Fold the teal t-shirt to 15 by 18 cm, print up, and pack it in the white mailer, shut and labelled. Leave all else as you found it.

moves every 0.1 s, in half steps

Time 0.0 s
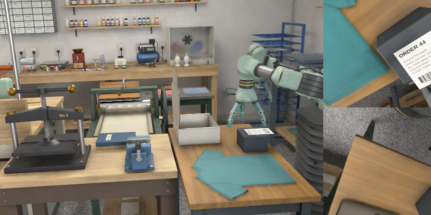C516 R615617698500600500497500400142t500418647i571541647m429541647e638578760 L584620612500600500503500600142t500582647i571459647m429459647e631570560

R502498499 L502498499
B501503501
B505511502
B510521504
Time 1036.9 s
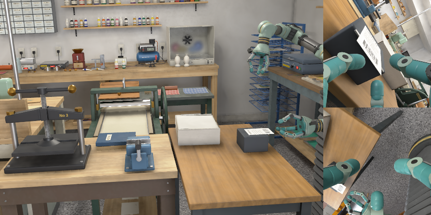C516 R626587733477593473597525504049t500467647i529516647m472516647e691542796 L628635630400500492500400500037t500527647i523487646m477487646e700637566

L491508498t500501500
L491508498
L491506498
L491506498
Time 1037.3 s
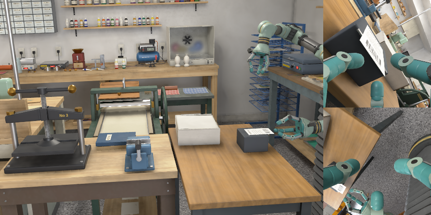C516 R626587733477593473597525504049t500467647i529516647m472516647e691542796 L626636630400500492500400500040t500528647i524486646m476486646e699637566

L491506498t500498499i498501499m502501499
L489504499t500493497i492505497m508505497
L489502497t500497499i498501499m502501499
L489500497t500494498i492505497m508504497
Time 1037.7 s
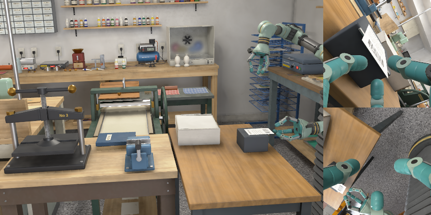C516 R626587733477593473597525504049t500467647i529516647m472516647e691542796 L624638630400500492500400500029t500523645i519489645m480489645e699637566

L489500497t500503502i503498502m497498502
L489500497
L487500498
L487500498t500500501i501500500m499500500
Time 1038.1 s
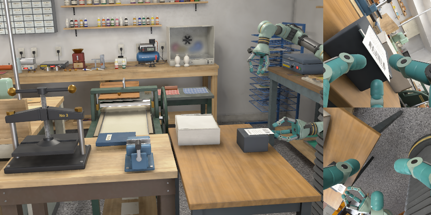C516 R626587733477593473597525504049t500467647i529516647m472516647e691542796 L622638629400500492500400500035t500526647i521488646m478487646e698636566

L487500500t500495498i495503498m505503498
L489500499t500499500i499500500m500501500
L489498499m500500501
L489498497t500501501i502499501
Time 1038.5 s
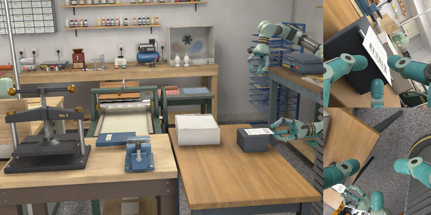C516 R626587733477593473597525504049t500467647i529516647m472516647e691542796 L619638629400500492500400500031t500524647i520488646m479488646e697635566

L487498498
L489498497
L489498499
L493498498
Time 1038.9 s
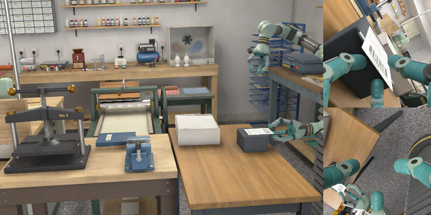C516 R626587733477593473597525504049t500467647i529516647m472516647e691542796 L617639629400500492500400500032t500524647i521488646m479488647e696635566

L496498499
hold
hold
hold
Lt500494500i496502500m505503500
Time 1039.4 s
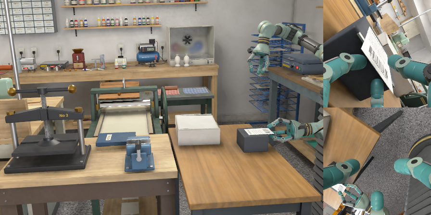C516 R626587733477593473597525504049t500467647i529516647m472516647e691542796 L616639629400500492500400500032t500524647i521488646m479488647e695634567

hold
Lt500494500i496502500m505503500
Lt500494500i496502500m505503500
Lt500494500i496502500m505503500
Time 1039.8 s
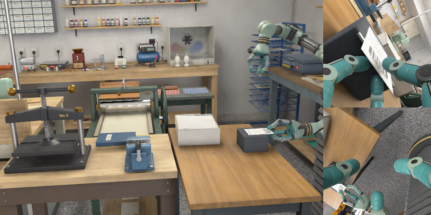C516 R626587733477593473597525504049t500467647i529516647m472516647e691542796 L616639629400500492500400500017t500515647i516491647m486492647e695634567

Lt500494500i496503500m505503500
Lt500494500i496503500m505503500
Lt500494500i496503500m505503500
Lt500499499i496502500m505503499
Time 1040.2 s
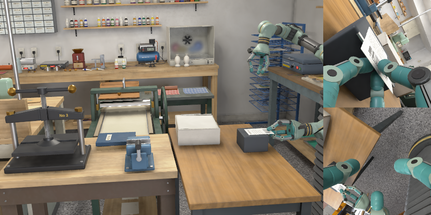C516 R626587733477593473597525504049t500467647i529516647m472516647e691542796 L616638629400500492500400500006t500509648i511494647m491495647e695634567

L501498498t500500499i495502500m506503499
Li495502500
Li495503500
Lt500498499i499501499m503502498
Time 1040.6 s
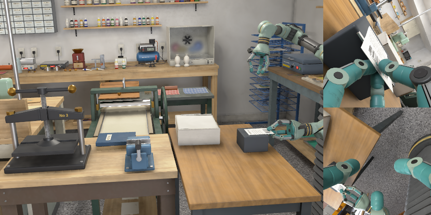C516 R626587733477593473597525504049t500467647i529516647m472516647e691542796 L616639629400500492500400500002t500511647i507496647m492496648e695634567

Lt500494497i494504496m508504495
Lt500490495i490506493m514507492
Lt500488494i487507491m516509490
hold
Li488507492
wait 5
L504496499
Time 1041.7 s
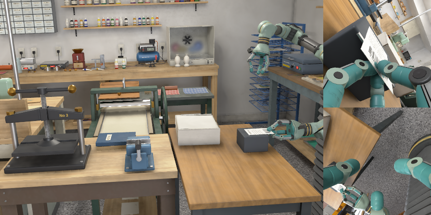C516 R626587733477593473597525504049t500467647i529516647m472516647e691542796 L616639629400500492500400500000t500509646i505497646m494497647e695634567

L504494499
L506490498
L508488500
L510486499
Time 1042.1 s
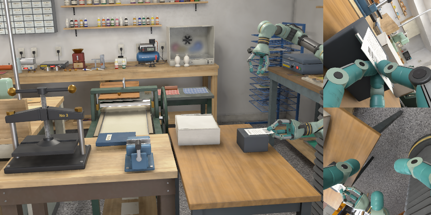C516 R626587733477594473597525504049t500467647i529516647m472516647e691542796 L616638629400500492500400500000t500509646i505497646m494497647e695634566

L512486498
L512486498502500499500
L508488500
L506488500
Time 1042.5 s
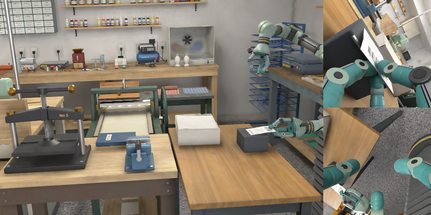C516 R626587733476593473597525504049t500467647i529516647m472516647e691542796 L618636629400500492500400500000t500509646i506497646m494497647e696634566

L506490500
L506490500
hold
hold
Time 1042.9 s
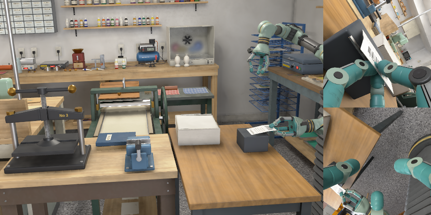C516 R626587733477593473597525504049t500467647i529516647m472516647e691542796 L618635629400500492500400500000t500509646i506497646m494497647e696634566

hold
L504492499
L504486499e493490498
L506474498e491488497
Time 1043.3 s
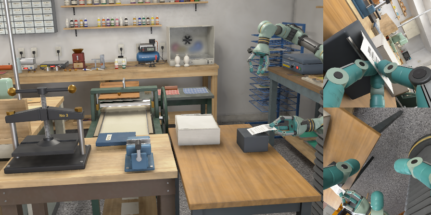C516 R626587733477593473597525504049t500467647i529516647m472516647e691542796 L619633629400500492500400500000t500509646i506497646m494497647e696634566

L508466498e489486497
L508458498501500502500
L508452498
L506450500
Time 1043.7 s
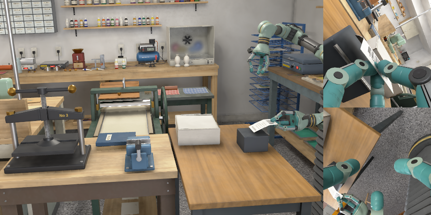C516 R626587733477593473597525504049t500467647i529516647m472516647e691542796 L620627629400500492500400499000t500509646i506497646m494497647e694632566

L506452500498500501500
L503456510
L499456517
L493458533501502502500
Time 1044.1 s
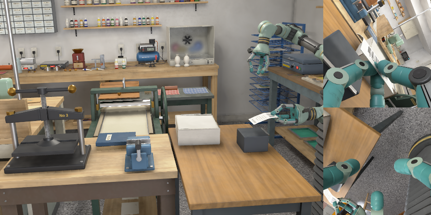C516 R626587733477593473597525504049t500467647i529516647m472516647e691542796 L619619631400500492500400500000t500509646i506497646m494497647e691631567

L491458545
L487464554
L485470555500502500500
L485480553
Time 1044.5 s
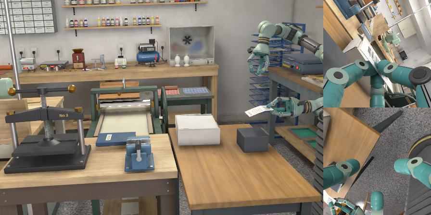C516 R626587733477593473597525504049t500467647i529516647m472516647e691542796 L617614640400499493501400500000t500509646i506497646m494497647e685632576

L485488553500504500500e468494547
L485492553e468494547
L481494556500504500500
L480494558
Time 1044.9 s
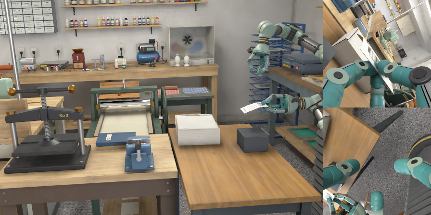C516 R626587733477593473597525504049t500467647i529516647m472516647e691542796 L613613650400499495501400500000t500509646i506497646m494497647e680632584

L478494559
L476494559500504500500
L478496557
L478496553
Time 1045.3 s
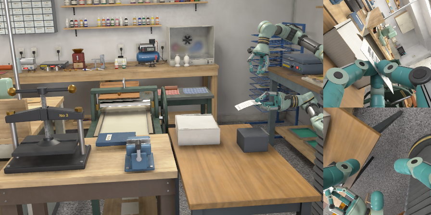C516 R626587733477593473597525504049t500467647i529516647m472516647e691542796 L608612660400499497501400500000t500509646i506497646m494497647e675631594

L482496549500502500500
L484496543
L486496536
L489496526500502500500
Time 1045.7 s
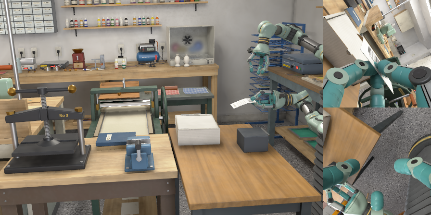C516 R626587733477593473597525504049t500467647i529516647m472516647e691542796 L605612668400499497501400500000t500509646i506497646m494497647e672630601

L494496516
L498496507
hold
L502496499
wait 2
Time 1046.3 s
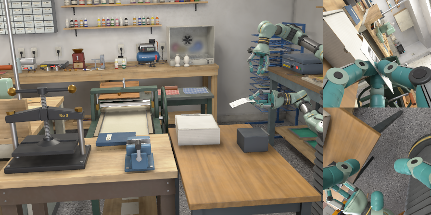C516 R626587733477593473597525504049t500467647i529516647m472516647e691542796 L604612669400500498500400500000t500509646i506497646m494497647e671629603

Le488478493
Le474454489
Le462430484
Le459420487
